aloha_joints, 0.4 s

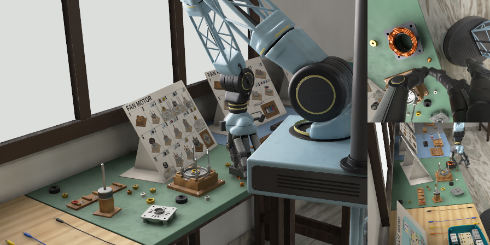R joints 5 45 -44 134 74 31 110, 387 -307 884, 0 0 -100, -77 64 0, 0, tips 0 -11 176, 30 94 176, 0 8 178, -30 95 176. Torso joints 580. Base. Camera -184 1257 1524, 42 -86 -29, -90 -42 -6
[0.080, 0.791, -0.771, 2.347, 1.288, 0.544, 1.917, 0.00, 0.000, -0.011, 0.176, 0.030, 0.094, 0.176, 0.000, 0.008, 0.178, -0.030, 0.095, 0.176, 0.580, 0.000, 0.000, 0.000]

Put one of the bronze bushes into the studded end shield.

[0.055, 0.805, -0.813, 2.350, 1.303, 0.577, 2.177, 0.00, 0.000, -0.004, 0.173, 0.030, 0.094, 0.177, 0.000, -0.003, 0.173, -0.030, 0.095, 0.176, 0.580, 0.000, 0.000, 0.000]
